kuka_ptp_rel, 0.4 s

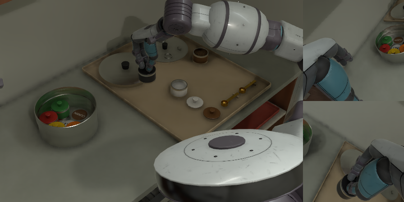R joints -9 92 63 120 72 -80 49, 640 -504 166, 0 0 -100, 95 -31 0, 5, tips 21 44 153, 30 68 154, 5 70 155. L joints 118 24 -46 92 71 -95 13, 806 6 264, 0 1 -100, -71 70 0, 119, tips 21 14 152, 30 -130 154, 6 -130 154. Torso joints 280. Base. Camera 23 497 1047, 38 -64 -66, -86 -51 0

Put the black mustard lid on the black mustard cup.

R: PTP_REL {A1 -2.73, A2 9.87, A3 -0.65, A4 0.42, A5 -1.56, A6 -0.26, A7 14.70}
R: GRIP(0.0)
L: PTP_REL {A1 0.08, A2 -0.02, A3 0.02, A4 -0.04, A5 0.02, A6 -0.04, A7 0.00}
